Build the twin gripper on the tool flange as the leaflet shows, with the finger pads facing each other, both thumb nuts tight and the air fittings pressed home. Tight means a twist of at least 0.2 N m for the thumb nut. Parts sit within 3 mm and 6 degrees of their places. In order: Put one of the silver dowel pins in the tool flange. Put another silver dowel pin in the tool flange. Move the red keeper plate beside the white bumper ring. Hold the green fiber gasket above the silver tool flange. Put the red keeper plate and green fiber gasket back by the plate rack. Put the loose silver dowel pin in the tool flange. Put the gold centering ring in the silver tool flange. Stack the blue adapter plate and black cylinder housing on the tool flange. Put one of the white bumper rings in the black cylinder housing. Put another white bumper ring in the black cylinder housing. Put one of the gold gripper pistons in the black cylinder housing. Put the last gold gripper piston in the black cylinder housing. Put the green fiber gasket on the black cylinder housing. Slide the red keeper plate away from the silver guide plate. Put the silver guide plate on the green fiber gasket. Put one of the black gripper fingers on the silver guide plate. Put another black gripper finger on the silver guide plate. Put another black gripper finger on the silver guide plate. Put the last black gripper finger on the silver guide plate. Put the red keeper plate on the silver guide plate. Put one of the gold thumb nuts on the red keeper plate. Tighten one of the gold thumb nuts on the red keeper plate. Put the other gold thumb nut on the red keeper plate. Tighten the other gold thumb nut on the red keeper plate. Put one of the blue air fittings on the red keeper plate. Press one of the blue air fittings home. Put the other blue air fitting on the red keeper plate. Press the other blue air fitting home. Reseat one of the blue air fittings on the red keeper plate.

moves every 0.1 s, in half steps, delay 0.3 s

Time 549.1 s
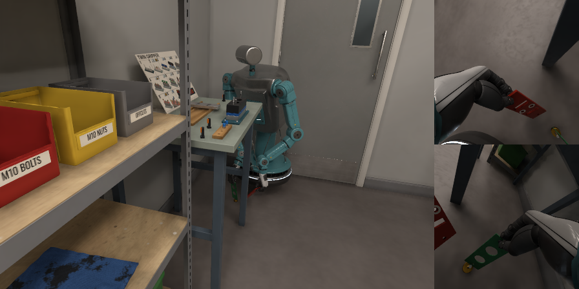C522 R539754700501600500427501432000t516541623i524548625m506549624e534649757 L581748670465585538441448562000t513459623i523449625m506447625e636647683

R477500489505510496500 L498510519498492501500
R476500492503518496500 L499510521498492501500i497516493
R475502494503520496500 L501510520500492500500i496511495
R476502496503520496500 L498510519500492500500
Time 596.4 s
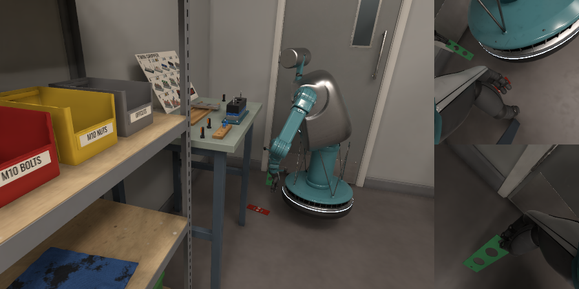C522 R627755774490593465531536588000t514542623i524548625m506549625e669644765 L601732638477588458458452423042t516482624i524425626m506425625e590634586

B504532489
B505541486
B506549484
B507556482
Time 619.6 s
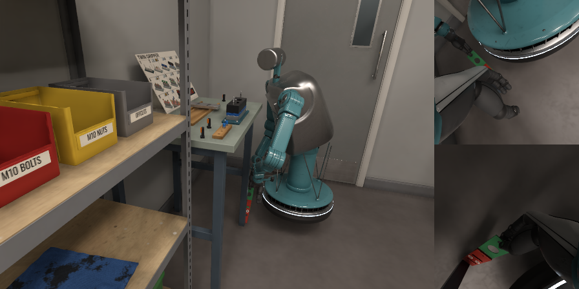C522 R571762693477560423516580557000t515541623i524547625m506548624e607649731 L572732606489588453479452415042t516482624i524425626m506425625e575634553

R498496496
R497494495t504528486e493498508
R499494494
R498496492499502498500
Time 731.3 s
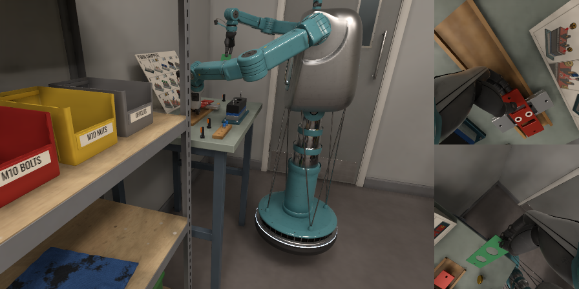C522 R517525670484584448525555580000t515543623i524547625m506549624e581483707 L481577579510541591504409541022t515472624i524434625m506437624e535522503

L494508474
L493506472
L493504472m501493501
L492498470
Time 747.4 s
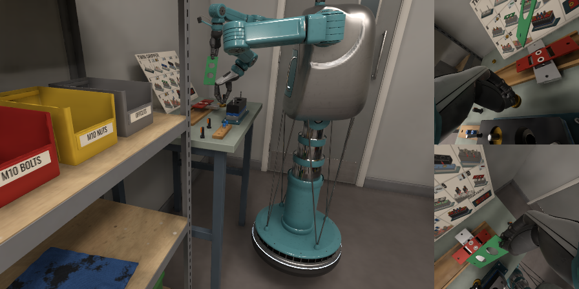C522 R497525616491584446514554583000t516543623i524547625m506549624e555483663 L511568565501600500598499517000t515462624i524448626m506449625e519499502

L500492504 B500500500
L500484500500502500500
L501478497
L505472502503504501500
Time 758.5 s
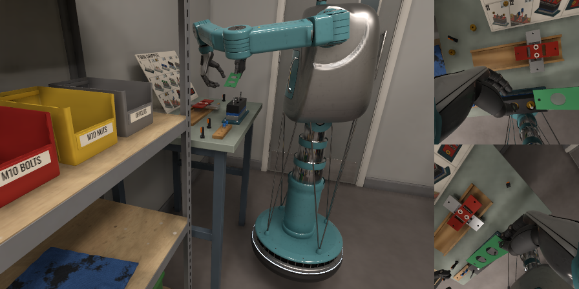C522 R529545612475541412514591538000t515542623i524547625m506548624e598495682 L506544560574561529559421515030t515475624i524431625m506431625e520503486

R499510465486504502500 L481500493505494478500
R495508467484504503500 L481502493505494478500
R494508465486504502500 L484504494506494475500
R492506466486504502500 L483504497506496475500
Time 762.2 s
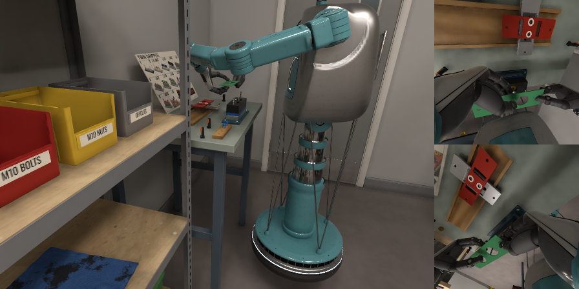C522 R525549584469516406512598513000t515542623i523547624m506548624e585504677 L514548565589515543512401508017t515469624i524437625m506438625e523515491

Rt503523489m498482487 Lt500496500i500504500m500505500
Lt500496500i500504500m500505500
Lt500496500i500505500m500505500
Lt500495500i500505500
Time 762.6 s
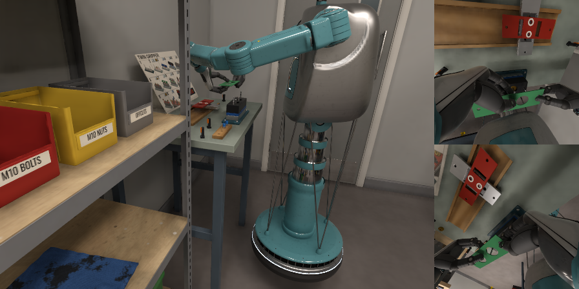C522 R525549584469516406512598513000t515542623i523547624m506548624e585504677 L514548565589515543512401508008t515465624i524441625m506443625e523515491

Rm499483488 Lt500501500i500505500m500501500
Lt500493498i499502499m499504498
Lt502480491i498507496m499511494
Lt504467483i497512493m498516490
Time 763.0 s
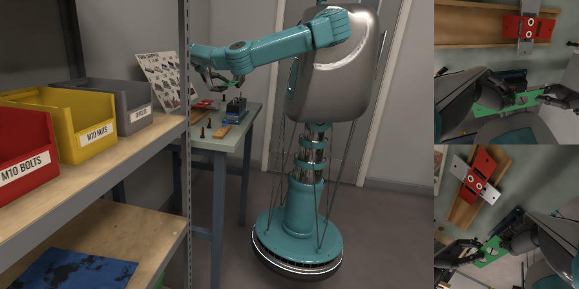C522 R525549584469516406512598513000t515542623i523547624m506548624e585504677 L514548565589515543512401508000t515462625i524446625m507448626e523515491

Lt505466482i497514493m498517489
Lm497518489
Lt504468483
hold
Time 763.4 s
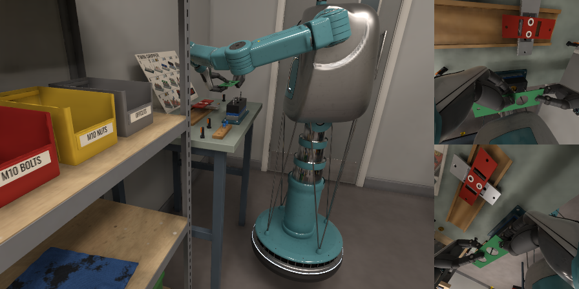C522 R525549584469516406512598513000t515542623i523547624m505548624e585504677 L514548565589514543512401508000t516459624i524448624m507449626e523515491

hold
Rt502512495i497492496m500491494
Rt499500500i500499500m500499500
Rt500499500i500501500m500501500
Rt500498500i501501500m500502500
Rt500498500i500502500
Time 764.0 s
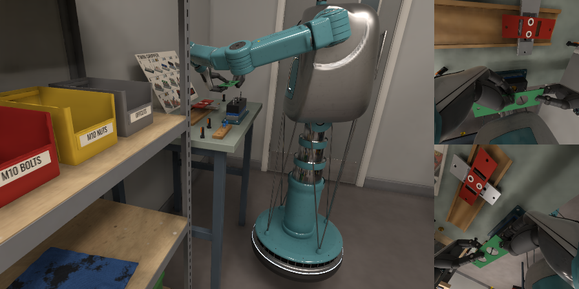C522 R525549584469516406512598513000t515542623i523548625m506548624e585504677 L514548565589515543512401508000t516459624i525448624m506449625e523515491

Rt500498500i501505501m500503500
Rt500491500i502515499m500511500
Rt500483500i502522499m500516500
Rt500483501i500520499m500514501
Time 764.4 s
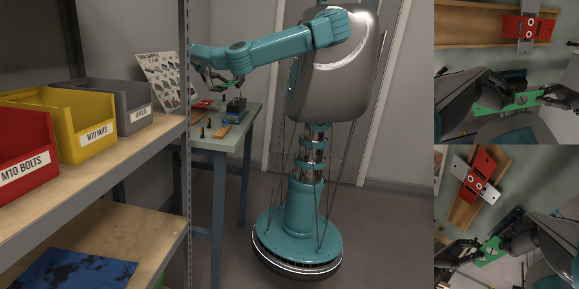C522 R525549584469516406512598513000t515539623i523548625m506551624e585504677 L514548565589515543512401508000t515459624i525448624m506449625e523515491

Rt500492501i499511500
Rt500500501i499502501
Rm501501500
R500498504t500503500
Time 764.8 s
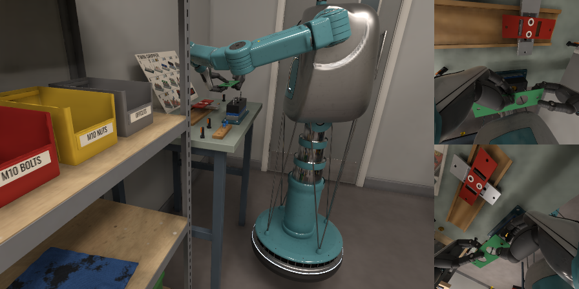C522 R525549584469516406512598513029t515523624i524568625m506566625e585504677 L514548565589515543512401508000t516459624i525448624m506449625e523515491

R503498512
R506496522
R509494529
R513494536t500494500i500506500m500506500
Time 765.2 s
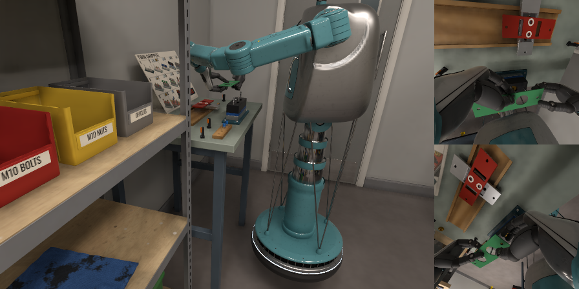C522 R525549584469516406512598513027t515525624i524568625m507567625e585504678 L514548565589515543512401508000t516459624i525448624m506449625e523515491

R515494541t500493500i500507500m500508500
R511494532
R505496515
hold
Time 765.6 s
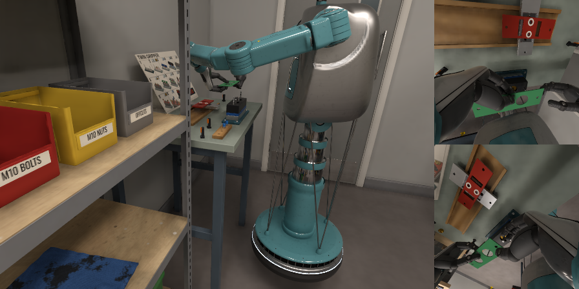C522 R527548591469516406512598513032t515523624i524571625m507570625e591502680 L514548565589515543512401508000t516459624i525448624m506449625e523515491

hold
hold
R500500504504496503500t500495500i500505500m500505500 L503502501
R499496512509492505500t500489500i500511500m500510500 L504504500501500502500
R497494517515486508500t500486500i500513500m500513500 L508504498
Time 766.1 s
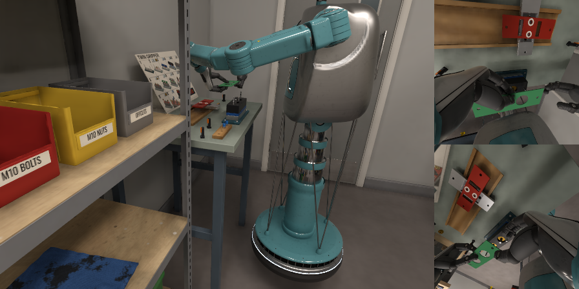C522 R528547594469516406512598513041t515519624i524575625m507575625e595500681 L514548565589515543512401508000t516459624i525448624m506449625e523515491

R496492520519482511500i500510500 L512506497502500504500
R497490521519480511500 L514508498
R495490522520480510500 L514508498502500504500
R493490521520480510500 L512508497
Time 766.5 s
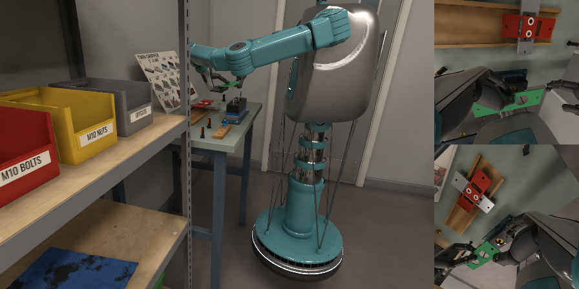C522 R528546597474521406508598520059t515510625i524584625m507584625e595499681 L515549565589515543513401508000t516459624i525448624m506449625e523516490

R490492520520480510500 L512510497501498502500
R490492520519480511500 L513510496
R489492519519480511500 L515510495
R486492518521480512500 L516510497
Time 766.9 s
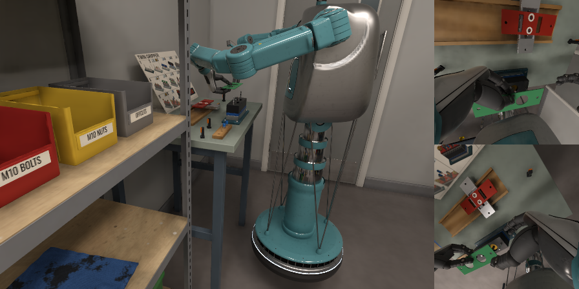C522 R528545601486533407496594534069t515505624i524589625m507589625e594498681 L518551564588517544516401507000t516459624i525448624m506449625e524518487

R484494517521480512500 L514510498
R484494517519482511500 L512508497
R484494517519482511500 L507506497
R483496515520480510500e480490494
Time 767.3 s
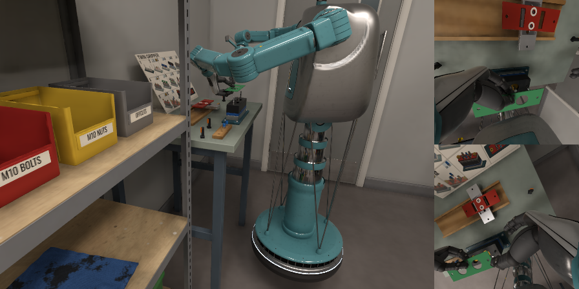C522 R525543607497548412480586548069t515504624i524589625m507589625e590497680 L522553564588517544516401506000t516459624i525448624m506449625e525520483

R482496513520480510500 L502502499t505468483i495515493m498519488
R481496511519480513500
R481498511519480513500
R481498511520480510500
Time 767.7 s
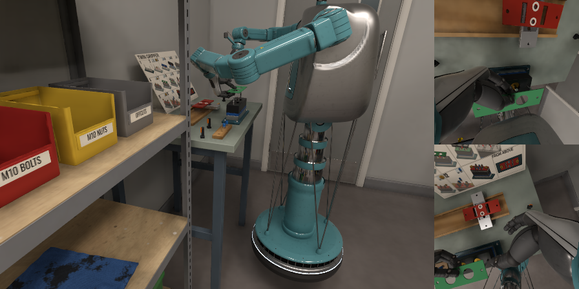C522 R522543610505561421466576556069t515504624i524589625m507589625e585495679 L523554563588517544516401506000t516459624i525448624m506449625e526521482

R478498510520482510500
R478498510519482511500
R480498510519480511500
R479498508521480512500
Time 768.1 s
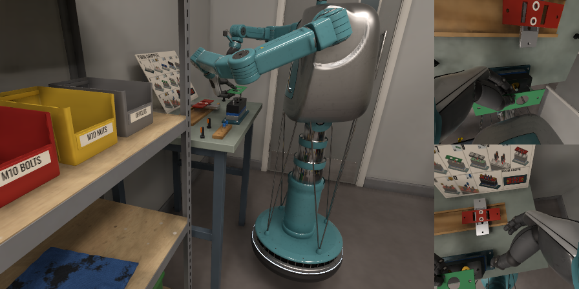C522 R518543613510571430452565559069t515504624i524589625m507589625e582495678 L523554563588517544516401507000t516460624i527450624m506449625e526521482

R478498506521480512500
R478500506519480511500
R478502506519482511500
R478502506521482512500
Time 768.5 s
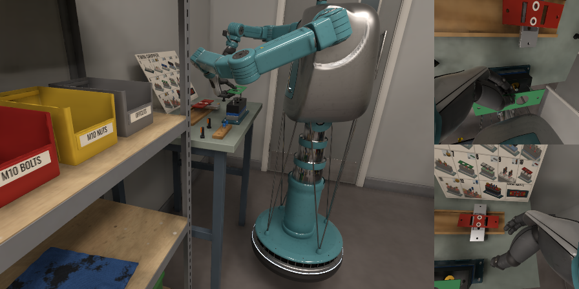C522 R513543616513583446437549560069t515504624i524589625m507589625e577494675 L523554563588517544516401507000t516460624i527450624m506449625e526521482

R478502504521480512500 Lt505467482i493514492m498519488
R479504501519480511500
R480506501519480511500
R479506501520480510500 Li499515493m498517489
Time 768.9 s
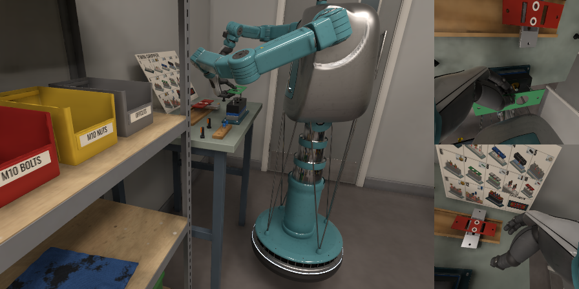C522 R509543617513590459426537557069t515504624i524589625m507589625e574494674 L523554563588517544516401507000t516460624i527450624m506449625e526521482

R479504501520480510500e485494492
R479506501519482513500
R479506499519482513500 Li494516492
R481508498520480510500
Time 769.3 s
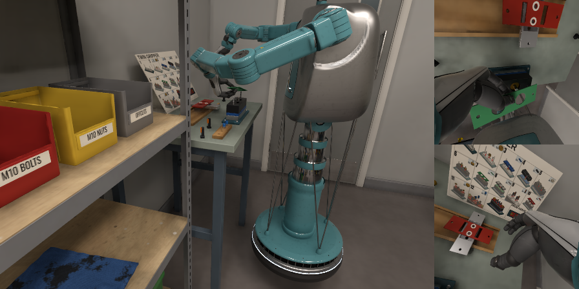C522 R503545619510597477414521547069t515504624i524589625m507589625e570494672 L523554563588517544516401507000t517459624i523447625m506451625e526521482

R481508498519480511500
R485508496516484510500
R490506498512490506500
R494502501506494504500
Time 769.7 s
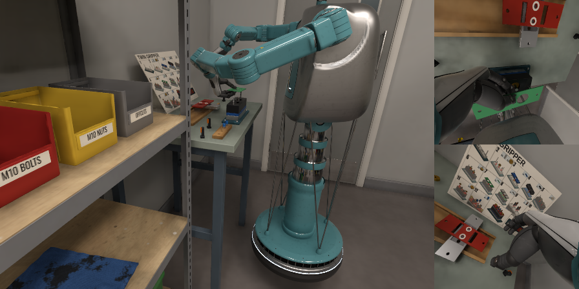C522 R499546619505599490408508538069t515504624i524589625m507589625e568494670 L523554563588517544516401506000t518460624i528450624m506450625e526521482

hold
Lt501466482i491515492m498516489
hold
hold
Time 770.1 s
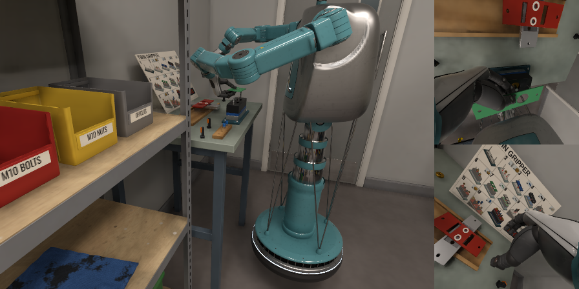C522 R496547619500600500405500530069t515504624i524589625m507589625e566495669 L523554563588517544516401506000t518460624i528450624m506450625e526521482

L500500500504502500500
L502500499507502501500
L501502497509504500500
L501504497510504502500
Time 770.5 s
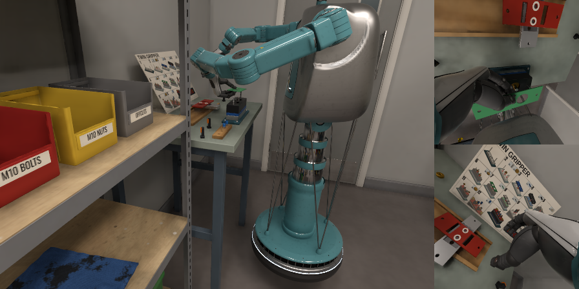C522 R496547619500600500405500530069t515504624i524589625m507589625e567495669 L523554563588517544516401506000t518460624i527449624m506450625e526521482

L501506497510504502500
L501508497507502501500
L499510498504502500500
L499512498
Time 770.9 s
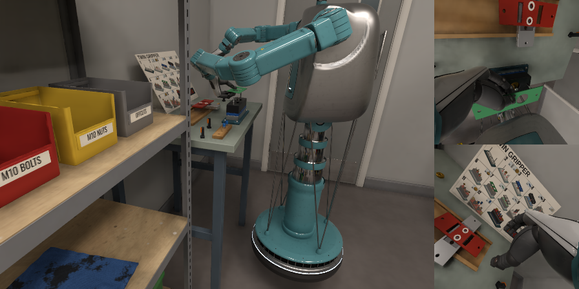C522 R496547619500600500405500530069t515504624i524589625m507589625e567495669 L523555563589515543517401500000t518460624i527449624m506450625e527522481

L500510500i492516491m498516490
L500508500
hold
L500502500i495516492
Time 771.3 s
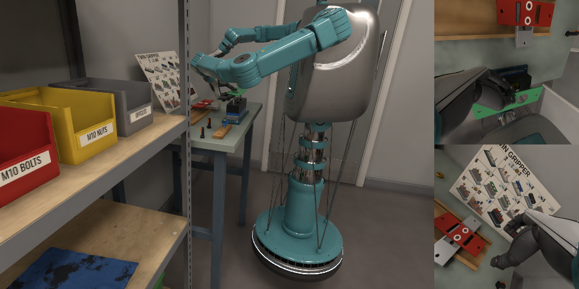C522 R496547619500600500405500530069t515504624i524589625m507589625e567495669 L523557562590514542517402496000t518460624i527449624m506450625e527524481

hold
Lt502467482i496515493
Lt501470485i500512495m498514492
L500498500t499477489i500509496m499511494
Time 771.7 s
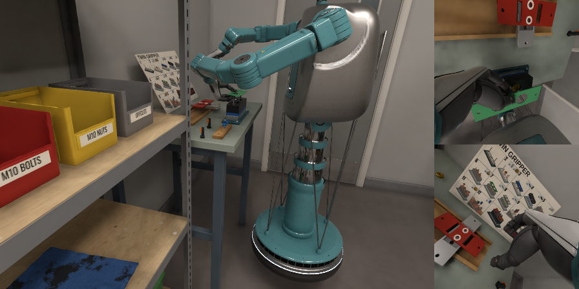C522 R496547619500600500405500530069t515504624i524589625m507589625e567495669 L523558562590514542517402496000t517460624i523448624m506450625e528524481

L501496502t497481492i497510496m499509495
L501496502503498501500t497484494i498508497m500508495
L499496503505498502500t497487495i499507498
L499500503505498502500t496488495i499505498m500506497
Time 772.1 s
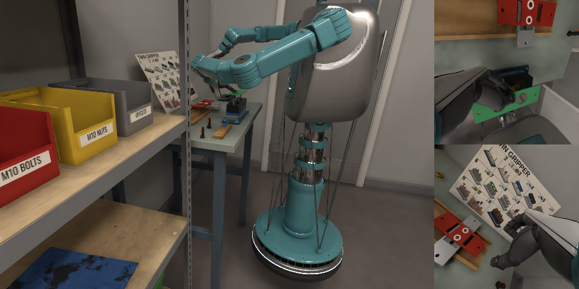C522 R496547619500600500405500530069t515504624i524589625m507589625e567495669 L523558562590514542517402496000t517459624i523447625m505450625e528524481

L502502504505498502500t496489496m499504498
L501504502
Lt496490496
Li500504498
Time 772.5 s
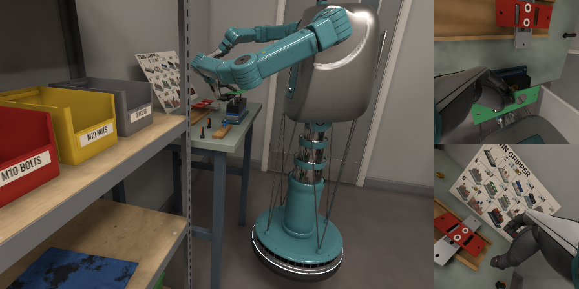C522 R496547619500600500405500530069t515504624i524589625m507589625e567495669 L523557563589514544519402493000t517460624i523447625m507450625e528525480

Lt496491497
hold
hold
Li499503499
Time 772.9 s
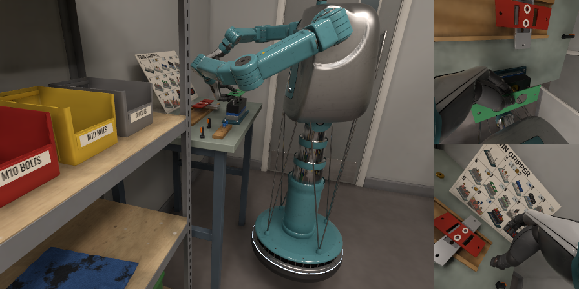C522 R496547619500600500405500530069t515504624i524589625m507589625e567495669 L523558563589514544519402492000t516460624i523447625m506449625e528525480

L499502498500498500500
Lm500504498
hold
hold
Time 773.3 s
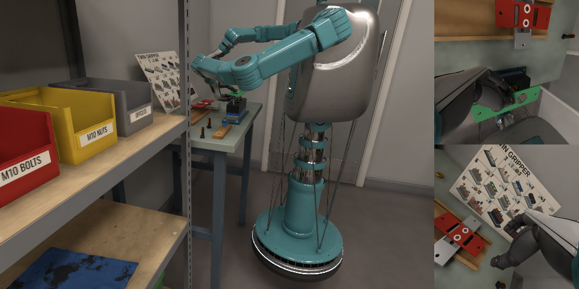C522 R496547619500600500405500530069t515504624i524589625m507589625e567495669 L523558563589513544519402492000t516460624i523447625m506449625e528525480

L500502500
L500504500
L500504500498500501500
L500504500
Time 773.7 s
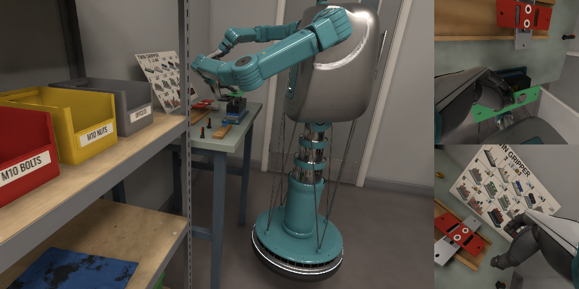C522 R496547619500600500405500530069t515504624i524589625m507589625e567495669 L523558563588513545519402492000t516460624i523447625m507449625e528525479

hold
hold
hold
L500500500501502502500
